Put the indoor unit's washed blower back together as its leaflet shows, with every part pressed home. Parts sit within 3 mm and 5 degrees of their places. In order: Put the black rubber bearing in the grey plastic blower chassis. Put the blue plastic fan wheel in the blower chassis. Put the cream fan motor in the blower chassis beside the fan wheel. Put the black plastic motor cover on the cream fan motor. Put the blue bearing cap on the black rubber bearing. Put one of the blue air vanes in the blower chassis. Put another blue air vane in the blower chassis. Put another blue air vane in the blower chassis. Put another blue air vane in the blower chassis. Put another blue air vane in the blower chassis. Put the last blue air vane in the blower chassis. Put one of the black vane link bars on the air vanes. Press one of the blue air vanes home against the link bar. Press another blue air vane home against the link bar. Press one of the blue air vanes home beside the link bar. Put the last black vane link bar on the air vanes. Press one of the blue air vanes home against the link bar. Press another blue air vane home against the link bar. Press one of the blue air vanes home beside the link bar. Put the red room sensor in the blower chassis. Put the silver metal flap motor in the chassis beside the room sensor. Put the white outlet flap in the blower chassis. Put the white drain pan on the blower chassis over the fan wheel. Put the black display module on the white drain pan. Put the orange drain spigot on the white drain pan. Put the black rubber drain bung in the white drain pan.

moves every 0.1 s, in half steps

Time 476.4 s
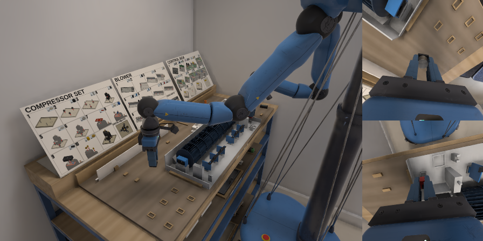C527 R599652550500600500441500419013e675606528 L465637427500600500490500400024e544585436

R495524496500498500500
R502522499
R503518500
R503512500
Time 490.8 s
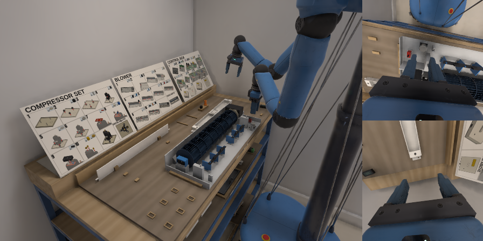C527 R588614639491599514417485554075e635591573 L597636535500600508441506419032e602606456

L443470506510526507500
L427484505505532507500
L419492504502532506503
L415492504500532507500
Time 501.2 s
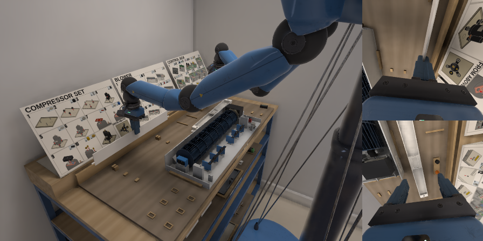C527 R548615584491599514418485554075e595593518 L440633480501600500418500558003e504572432

R502460499e500460500 L500458500e500460500
R500462500e500460500 L500462500e500460500
R500464500e500460500 L500462500e500460500
R500470500e502462496 L500468500e500460500
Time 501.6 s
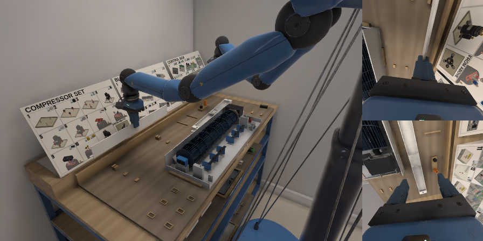C527 R548607584491599514418485554075e595585518 L440626480501600500418500558003e504563432

R502482499e502474496 L500482500e500470500
hold
hold
L500498500
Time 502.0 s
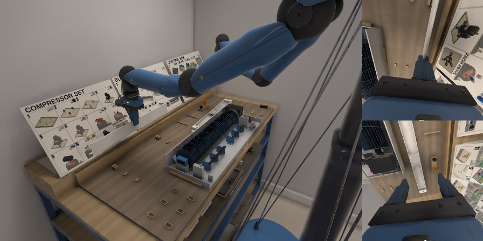C527 R548604583491599514418485554075e595581517 L440623480501600501418500558003e504559432

hold
hold
L526496499501500502500
L553496499
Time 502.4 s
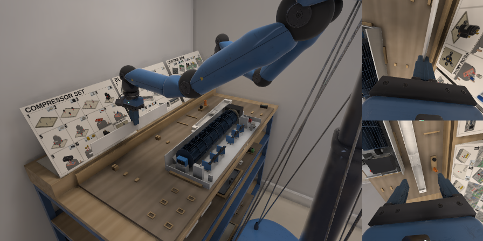C527 R548604584491599514418485554075e595581517 L442622480500600501418500557003e506562431

L576498497501500502500
L588496499502500503500
L598498499
R500498500 L600500499501500502500
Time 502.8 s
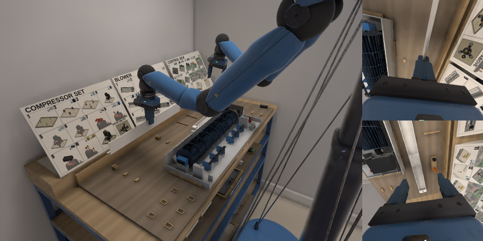C527 R548604583491599514418485554075e595581517 L461622480498600502418497558003e520577426

L599500498502500503500
L599498498
L599498498501502502500
L599500493502502503500
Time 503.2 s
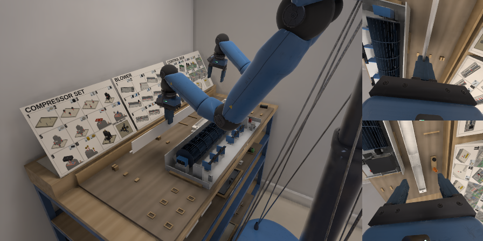C527 R548604584491599514418485554075e595581517 L483622480495600504419494558003e535587420

L597502494502500503500
L596504497502500503500
L594504497
L589502497504500502500
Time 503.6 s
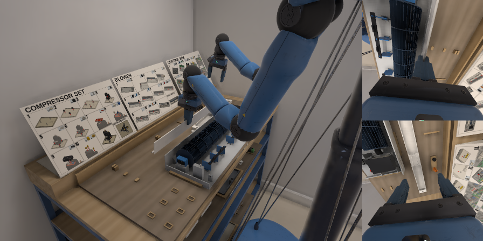C527 R548604584491599514418485554075e595581517 L504623479492600506419490558003e547593412

L588502499504500502500
L589502500502500503500
L589502500502500503500
L588502499502500503500
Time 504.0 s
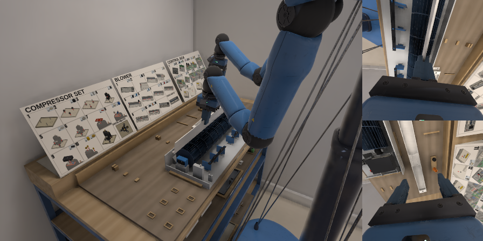C527 R548604584491599514418485554075e595581517 L524623479489599508419486557003e556595405

L584506496
L580512494499500496500
L574516494498500494500
L573520495495500494500
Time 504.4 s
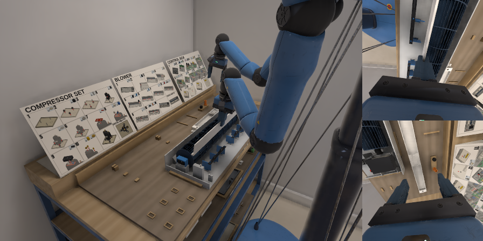C527 R548604584491599514418485554075e595581517 L539625478490599508419487557003e560596400

L571526493494502492500
L567534491494502492500
L547538493496500491500
L526540496497500492500
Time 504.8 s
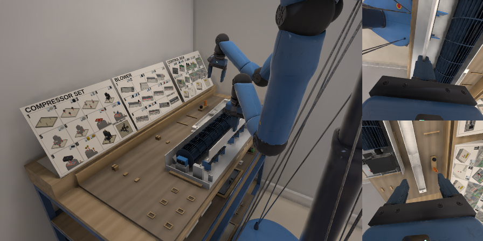C527 R548604584491599514418485554075e595581517 L555633477495600504419494558003e562597398

L512546496495500494500
L508548497495500494500
L504538499
L502526499499500498500
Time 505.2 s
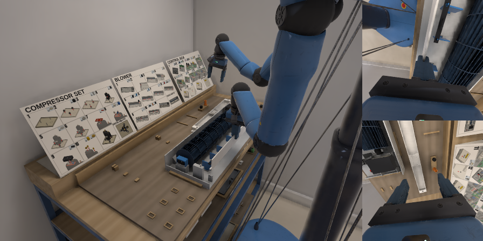C527 R548604584491599514418485554075e595581517 L557643476500600501419499558003e562597397

L502512499499500498500
hold
hold
L500500500
hold
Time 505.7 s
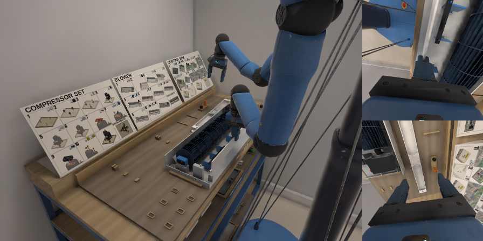C527 R548604584491599514418485554075e595581517 L557645476500600500419500558003e562597397

hold
hold
L501502502
L502506503
L501508502
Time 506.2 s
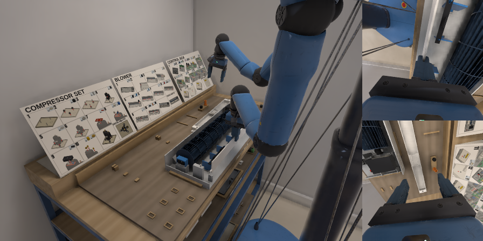C527 R548604584491599514418485554075e595581517 L558646476500600500419500558003e562597397

L501508502
L500510500
L500510500
L500508500
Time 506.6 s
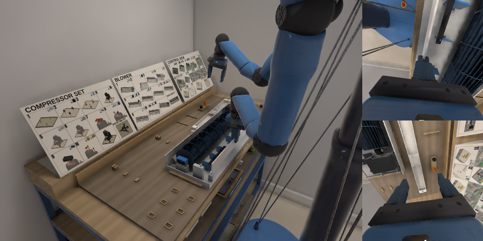C527 R548604584491599514418485554075e595581517 L558648477500600500419500558003e562597397

L502506499
hold
hold
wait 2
L502502499
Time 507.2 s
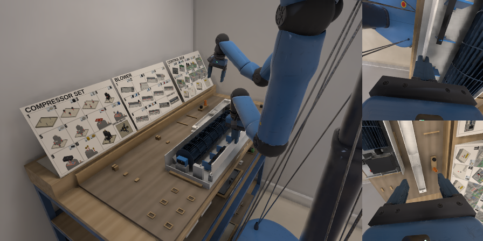C527 R548604584491599514418485554075e595581517 L558649477500600500419500558003e562597397

L502504499
L502504499
L502504499
hold
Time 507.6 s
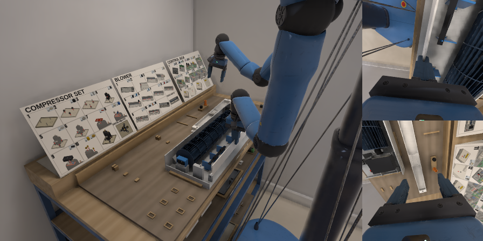C527 R548604584491599514418485554075e595581517 L558650476500600500419500558003e562597397

L500502500
L500504500
L500504500
L502502499
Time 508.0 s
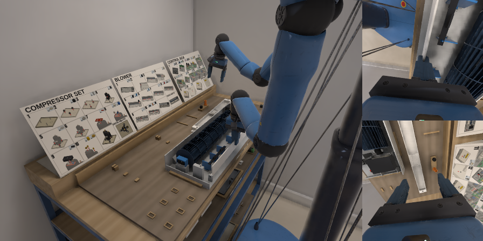C527 R548604584491599514418485554075e595581517 L558651476500600500419500558003e562597397

L502502499
L502504499
L502506499
hold
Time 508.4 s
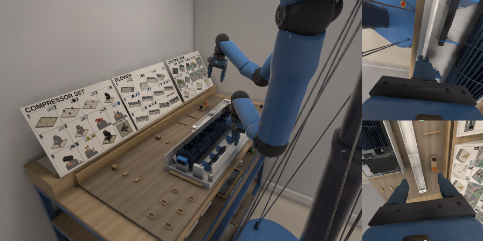C527 R548604584491599514418485554075e595581517 L558652476500600501419500558003e562597397

L502502499
L503504498
L502506499
L502508499
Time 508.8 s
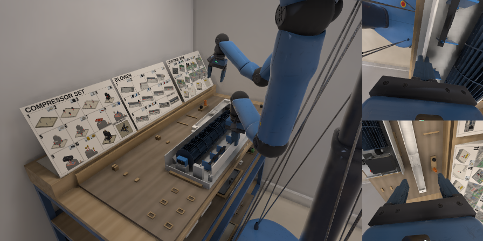C527 R548604583491599514418485554075e595581517 L558652476500600501419500558003e562597396

L503510500
L503498500
hold
hold
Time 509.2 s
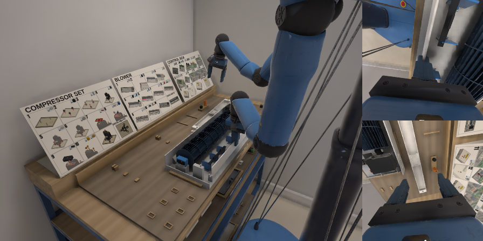C527 R548604584491599514418485554075e595581517 L558652476500600501419500558003e562597396

hold
hold
hold
hold
L501500502500500500515
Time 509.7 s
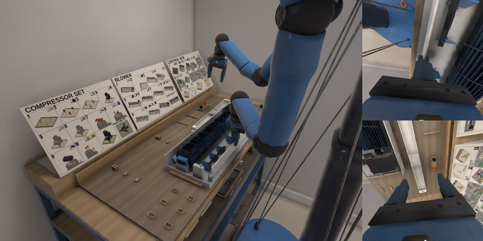C527 R548604584491599514418485554075e595581517 L558652476500600501419500558003e562597396

L501500502500500500513
hold
hold
hold
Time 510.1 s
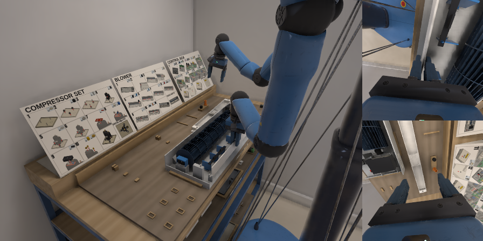C527 R548604583491599514418485554075e595581517 L558652476501600501419500558016e562597397

hold
hold
hold
R500506500500506500500 L499486498
R500514500498514501500 L497470500
